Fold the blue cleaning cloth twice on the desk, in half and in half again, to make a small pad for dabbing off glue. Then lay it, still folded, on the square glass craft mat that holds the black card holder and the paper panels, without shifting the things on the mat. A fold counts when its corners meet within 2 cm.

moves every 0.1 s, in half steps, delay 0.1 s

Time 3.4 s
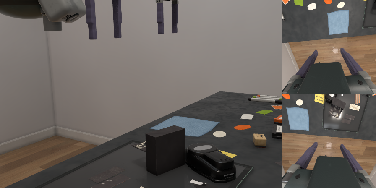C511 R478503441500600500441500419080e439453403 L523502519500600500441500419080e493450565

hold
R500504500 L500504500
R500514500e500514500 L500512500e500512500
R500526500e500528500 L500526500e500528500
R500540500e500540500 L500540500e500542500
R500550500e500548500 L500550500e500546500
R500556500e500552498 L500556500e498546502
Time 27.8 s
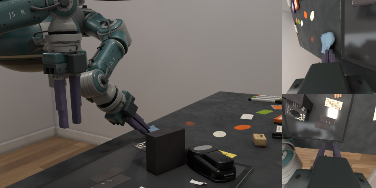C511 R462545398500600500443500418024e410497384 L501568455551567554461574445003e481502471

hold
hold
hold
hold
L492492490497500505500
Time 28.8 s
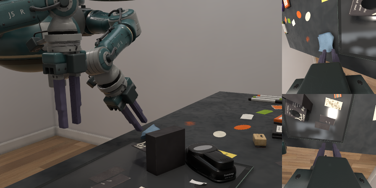C511 R462545398500600500443500418024e410497384 L498562452538583542451556433018e488495475

R512504518 L561466587467498529500
R528510543498502498500 L568470600471498527500
R547516568497500495500 L572472605474498524500
R557518586495500495500 L573474605476496523500
R565518595495500495500 L571476601478498523500
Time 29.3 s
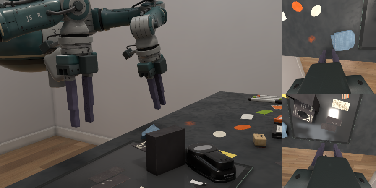C511 R467546405501600499442500418030e415498386 L512554471518596519443526422018e510485513

R568518600494502493500 L567478594478498521500
R568520598496500493500 L554482581481498518500
R568520598496500493500 L542486563486498513500
R568522598496500493500 L526490537491500508500
R568522600496500493500e565498586 L514496517
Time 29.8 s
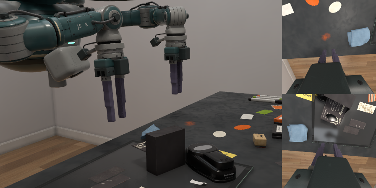C511 R485552432506600494442499418030e435501400 L527549493501600501442501418018e507486543

R562532591496500493500
R555542576
R541550557499500494500
R529548541
R517532523499500496500
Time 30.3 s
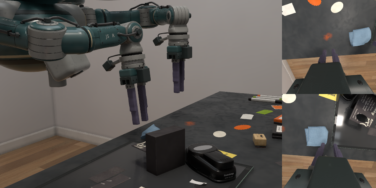C511 R498561451510599492442499419030e448502421 L528549494500600500442500419018e506486545

R508516510
hold
hold
R499500496510500492500 L493506487501516504523
R497498495521500485500 L488514472499532506500
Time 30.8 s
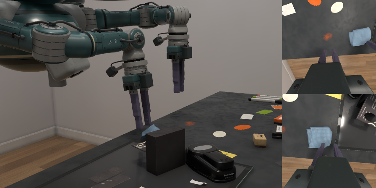C511 R500564453512599492442500419030e448504425 L528549494500600500441500419018e506486545

R494498491530500479500 L483520457498548509500
R494498493536500476500 L479524451498558511500
R497498495536500476500 L479524449498562511500
R497496495534500476500 L479526447498564511500
R497496495528500480500 L478526445498564511500
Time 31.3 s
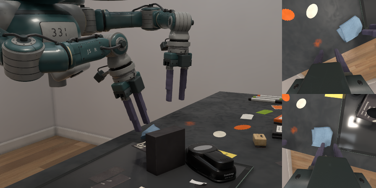C511 R499564452530594518445532423030e438511409 L524554483492600501412494452041e509488536

R497498495521500485500 L477526448498564511500
R497500497512500491500 L477528448498560511500
L475532452498556511500
L476538456498546509500
L478536464497536507500
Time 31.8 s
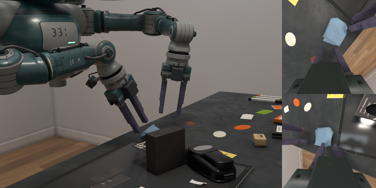C511 R498563451539587530449547428030e429516402 L518561471484599507401484502041e511493521

L485524479498520502500
L494510491
hold
hold
hold
L498508500
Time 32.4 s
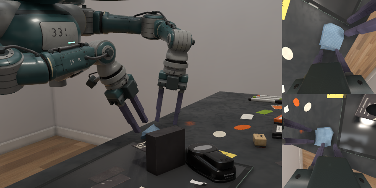C511 R498563451539587530449547428030e430516402 L515565467483598508403482514041e510496514

L496524501500502500500
L495532503500504500500
R500500500 L495532503
L496522501
L498514500
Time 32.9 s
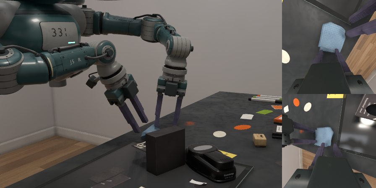C511 R498563451539587529449547428030e430516402 L515570467484598508403482516041e510498514

L500506500
L500504500
hold
L498504500
L500504500500506500504
L500502498500512500500
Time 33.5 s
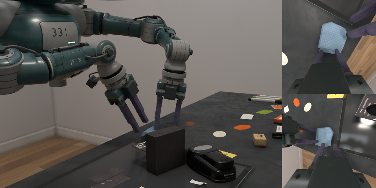C511 R498563451539587529449547428030e430516402 L514572467484598508403483516041e510499514

L499502496500518500508
L499502496500520500500
L501504496500518500505
L499502496500516502500
L499504496500514502500
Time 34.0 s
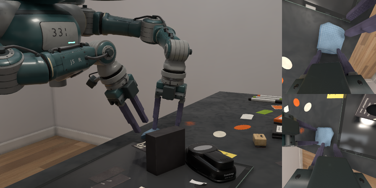C511 R498563451539587529449547428030e430516402 L515572466486598510405483528053e509499513

hold
L498502500
hold
hold
hold
R510506500504496507510
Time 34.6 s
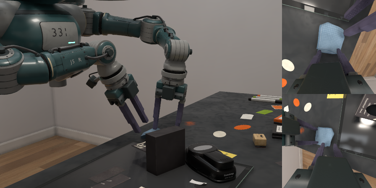C511 R498563451539587529449547428030e430516402 L515572466486598511407483534053e509499512

R522512499509492512500
R531516500512490516500
R529520502511490514500 L498504500
R522524506
R516526507
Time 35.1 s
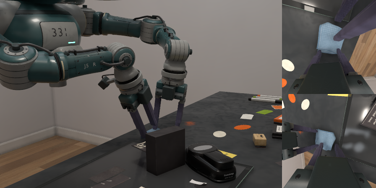C511 R503566451528588537449547428040e435515407 L515572466486598511407483534053e509499512

R513520505500500500500
R515510501
R516502499
R516500499
R516500499
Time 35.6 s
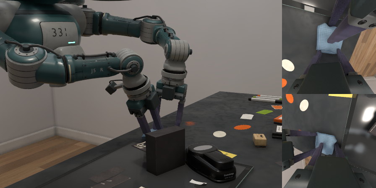C511 R508570452527588539449547428040e438515412 L515572466486598511407483534053e509499512

R514500499
R512500499
R510500498
hold
hold
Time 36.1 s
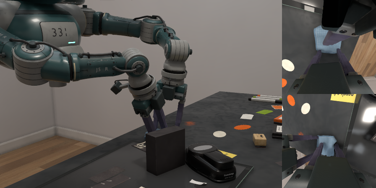C511 R511570452527588539449547428040e441514415 L515572466486598511407483534053e509499512

R500500500
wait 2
R484482493494500501500 L500474500500504500500
R467468489487500505500e491480465 L503450497498510500500
R459468490471502510500 L512454487496530501500
R463480500461504517490 L519478482494548501500
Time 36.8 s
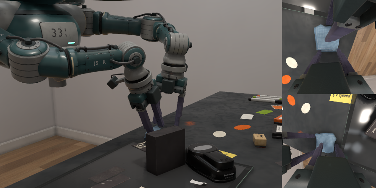C511 R507566450525591533448542425040e440512412 L515566466487599510409484538053e510497512

R475490505462502514500 L522496479494560501500
R483496506473502510500 L524500479494562499527
R488498503483500508500 L525500474494564499500
R490498502485500505500 L525500474492564500500
R492498502485500505500 L526500476492564500500
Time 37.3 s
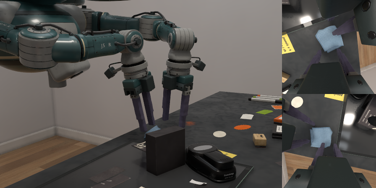C511 R502564451517598509444517419030e444506415 L521565460491599511440486578053e509497506

R491498504485502505500 L526500476492564500500
R494500501487502505500 L524500477492564500500e493494479
R496500501489500504500 L526500476492564500500
R497502503491500504500 L526498476492562500500
R497500503493500504500 L526500476492562500500
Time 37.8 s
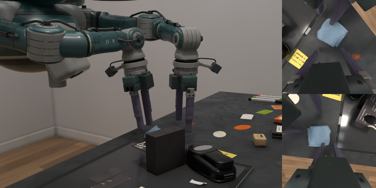C511 R501564451514599498443507418030e447504420 L527565455496600508484492598080e507496500

R497502503492502502500 L524500477492564500500
R497500503492502502500 L524502477492564500500
R497500503494500501500 L521510475493560497500
L517518476493556497500
L512520481494546499500
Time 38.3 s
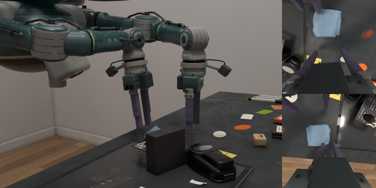C511 R500564452512599492442500419030e448503423 L532565449499600503536498593080e504497494

L509516486496534501500
L507510492498520500500
hold
hold
L502500500
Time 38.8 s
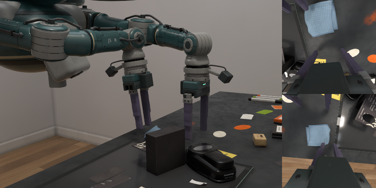C511 R500564452512599492442500418030e448503423 L534569446499600500559501581080e500500488

hold
hold
hold
R500512502
R503530505
R504542507
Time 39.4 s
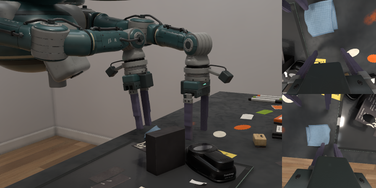C511 R500564452512599492442500418030e448503424 L534569446499600500559500581080e500500488

R504540507
R503528505
R502514502
R500506500
R500506500
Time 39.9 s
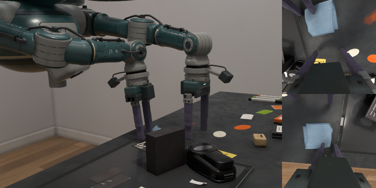C511 R500572453511599492442500418030e448507427 L534569446499600500559500581080e500500488

R500504500500500502490
hold
hold
hold
R500502500
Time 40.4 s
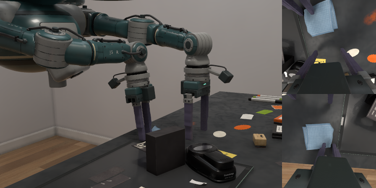C511 R501573453511599492442500418020e448507427 L534569446499600500559500581080e500500488

R500504500
R500504500500500500491
hold
R498504498500500500497
hold
R498504498500500500495
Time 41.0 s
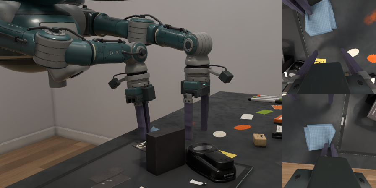C511 R501573453511599492442500418008e448508427 L535569446499600500559500581080e500500488

hold
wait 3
R500502498
R500500498
hold
R500500500
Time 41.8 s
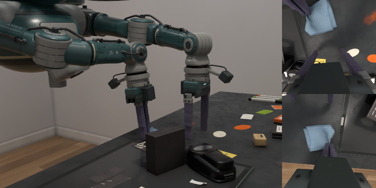C511 R501573453511599492442500418003e448508427 L534569446499600500559500581080e500500488

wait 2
R498496498507500494500 L500500500500500500460
R495490497516500488500 L500500500500500500460
R494484491523500485500 L500500498500500500460
R494482491527500484500
R494480491529498482500 L500500500500500500460
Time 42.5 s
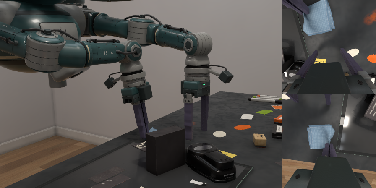C511 R500571453517598501443511419003e445509419 L535569446499600500558500581076e500500488

R492480490530498479500 L498500500500500500460
R491480486532498477500 L498502500500500500460
R488482484532500479500 L500502500500500500467
R488484482532500479500
R488486484532500479500
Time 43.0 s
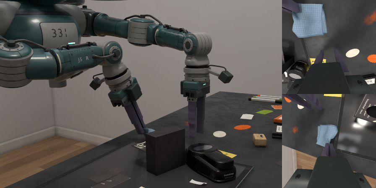C511 R498566449534590526448541425003e432514402 L534569446499600500559500581031e500500488

R488486482532498479500
R486484483532498479500e429514466
R482486475532498477500
R474490467530500477500
R463500451528500480500
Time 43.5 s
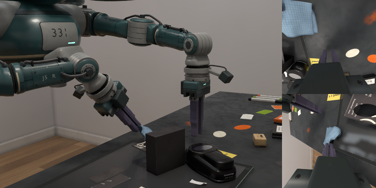C511 R495563446547575546458566438003e414519393 L534569446499600500558501581016e499500488

R456506440523500485500
R458514437516500488500
R464520446 L500498500
R471524459
R477520470
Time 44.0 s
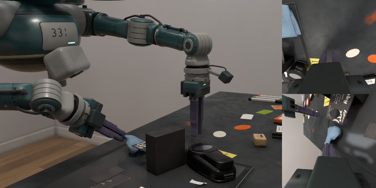C511 R486564432557557559468582452003e396521390 L534569446499600500559501581016e500500488

R486512483
hold
hold
hold
R504480507495498507500
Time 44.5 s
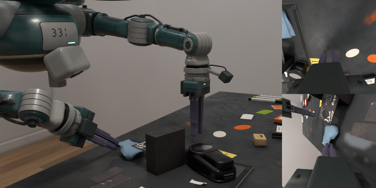C511 R482567427557557559468582452003e393521390 L534569446499600500559500581016e500499488

R507458513488494513500
R512440520482492520500
R518436527479490525500
R523436532477490527500
R527438533476490530500
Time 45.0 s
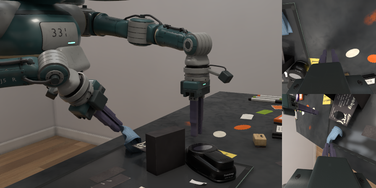C511 R484557431547569555461572442003e401515387 L534569446499600500559500581016e500499488

R529446533476490532500
R534450536478490531500
R538454543480492531500
R541458550480492529500
R542470554483494524500
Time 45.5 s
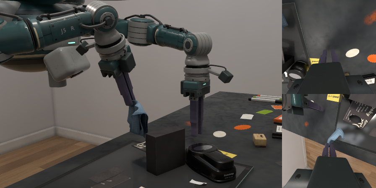C511 R493543441519589541450545426003e428501394 L534569446499600500559500581016e500500488

R540484555487496517500
R532496546492498512500
R526500535495500507500
R514500519497500503500
hold
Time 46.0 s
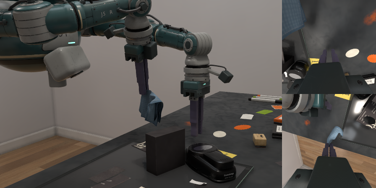C511 R501540452506594534447532421003e445493412 L534569446499600500559500581016e500499488

R502500500500500500500
hold
hold
hold
hold
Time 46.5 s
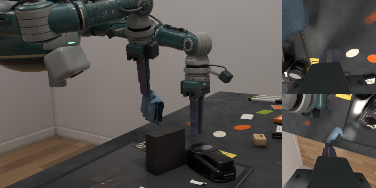C511 R501540452506594534447531421003e446492414 L534569446499600500559500581016e500499488

hold
hold
hold
hold
E499498
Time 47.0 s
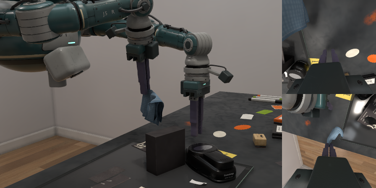C511 R501540452506594534447531421003e446492414 L534569446499600500559500581016e500499488

E491481
E477452
E464423
E457410
E462419
